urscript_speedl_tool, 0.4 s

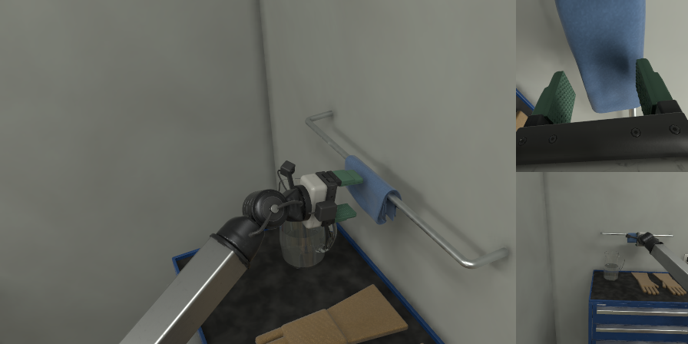R 124 601 803, 91 17 37, 16 -98 6, 70. Camera 1873, -5 55 83, 100 10 0

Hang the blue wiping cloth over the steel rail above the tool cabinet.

speedl(in_tool([0.002, 0.008, -0.143, 0.00, 0.00, 0.00]), a=5)
rq_move(66)
